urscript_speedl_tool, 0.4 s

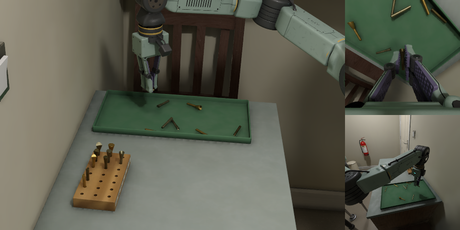R -34 692 1420, 2 100 2, -83 2 -56, 8. Base. Camera 790, 2 49 87, 100 -4 0

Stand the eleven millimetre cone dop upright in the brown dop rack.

speedl(in_tool([0.029, 0.026, -0.007, -0.01, -0.03, -0.69]), a=5)
rq_move(255)
set_base([0.000, 0.000, 0.000])
